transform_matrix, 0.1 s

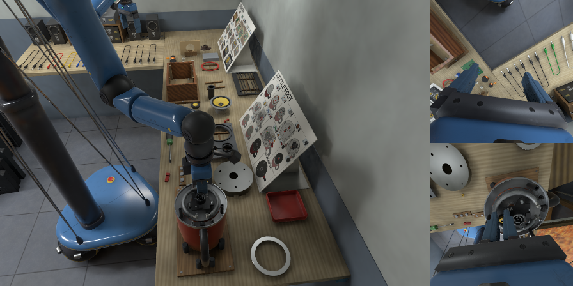R 129 -681 217, 0 0 -100, -60 -80 0, 13. L 520 309 271, 0 0 -100, -16 99 0, 94. Base. Camera -156 -1033 841, 49 51 -70, 72 -69 0
right matrix: 0.802 -0.598 -0.003 0.129 -0.598 -0.802 -0.004 -0.681 -0.001 0.005 -1.000 0.217; gripper: 0.013
left matrix: -0.987 -0.159 -0.001 0.520 -0.159 0.987 0.000 0.309 0.001 0.000 -1.000 0.271; gripper: 0.094
base: 0.000 0.000 0.000

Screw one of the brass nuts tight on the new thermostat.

right matrix: 0.967 -0.254 -0.002 0.133 -0.254 -0.967 -0.004 -0.679 -0.001 0.005 -1.000 0.228; gripper: 0.016
left matrix: -0.987 -0.159 -0.001 0.520 -0.159 0.987 -0.001 0.309 0.001 0.000 -1.000 0.271
